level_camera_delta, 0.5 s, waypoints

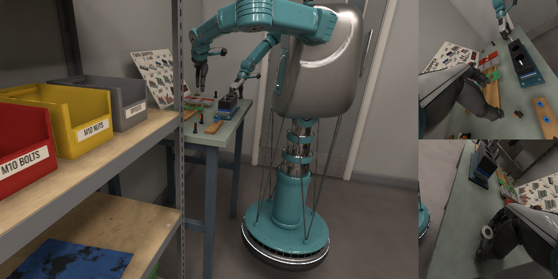R 165 364 1512, 0 100 0, -75 0 -66, 18, tips 17 21 106, 18 66 107, 6 43 74. L -27 206 1100, 0 100 0, 14 0 -99, 70, tips 15 -4 124, 21 -89 125, 4 -89 125. Base. Camera 1210, 1 37 93, 100 -3 0

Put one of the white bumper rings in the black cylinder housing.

R500482500500500500493t500505499i500497499m500500495 L500500500500500500501t500499500i500499500m500499500 B500500500
